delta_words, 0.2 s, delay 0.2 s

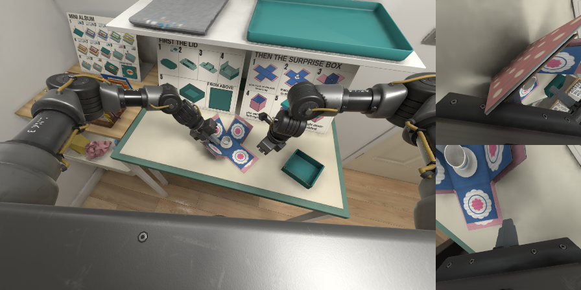R 186 578 332, -13 98 14, 71 -1 70, 0. L -5 613 393, 57 81 -10, 82 -58 -1, 0. Base. Head 3 59. Camera 636, 0 85 52, 100 0 0

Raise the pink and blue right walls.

R left 26 down 32 near 61 tipnear 8 tipright 7 L down 10 near 1 tipleft 1 open 1 E499500
